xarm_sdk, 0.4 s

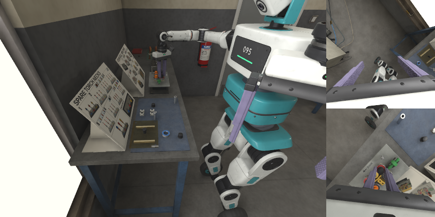R 409 -476 112, 0 0 -100, 86 52 0, 29. L 306 378 323, 0 0 -100, 76 -65 0, 128. Base. Camera 532 523 542, -11 -80 -59, -99 13 1
right.set_servo_cartesian([409.2, -476.1, 112.5, 179.9, 0.0, 121.0])
right.set_gripper_position(192)
left.set_servo_cartesian([306.5, 377.6, 322.9, -180.0, -0.2, 49.3])
left.set_gripper_position(850)
base.move(0.0, 0.0, 0.0)

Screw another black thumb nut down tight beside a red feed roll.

right.set_servo_cartesian([409.9, -477.1, 112.8, 179.8, -0.1, 163.8])
left.set_servo_cartesian([306.3, 377.6, 322.7, -180.0, -0.2, 49.2])
